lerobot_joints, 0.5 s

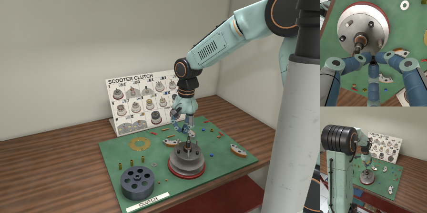R joints -13 10 113 -2 50 9, 403 94 184, 0 1 -100, 100 8 0, 7, tips 0 -12 146, 10 5 147, -10 6 146. Torso joints 280. Base. Camera -172 471 654, 79 -38 -48, -42 -91 1
{"j1.pos": -13.0, "j2.pos": 10.4, "j3.pos": 112.7, "j4.pos": -1.8, "j5.pos": 49.5, "j6.pos": 9.3, "grip.pos": 5, "thumb_x.pos": 0.0, "thumb_y.pos": -12.2, "thumb_z.pos": 146.2, "index_x.pos": 9.9, "index_y.pos": 5.2, "index_z.pos": 146.6, "middle_x.pos": -10.1, "middle_y.pos": 6.0, "middle_z.pos": 146.4, "t1.pos": 280.0, "forward.pos": 0.0, "left.pos": 0.0, "turn_left.pos": 0.0}

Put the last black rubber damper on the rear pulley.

{"j1.pos": -8.5, "j2.pos": 14.3, "j3.pos": 114.3, "j4.pos": -1.9, "j5.pos": 44.1, "j6.pos": 5.2, "grip.pos": 0, "thumb_x.pos": 0.0, "thumb_y.pos": -7.7, "thumb_z.pos": 144.3, "index_x.pos": 2.1, "index_y.pos": 2.1, "index_z.pos": 142.6, "middle_x.pos": -3.0, "middle_y.pos": 2.0, "middle_z.pos": 142.5, "t1.pos": 280.0, "forward.pos": -0.1, "left.pos": 0.1, "turn_left.pos": 0.0}
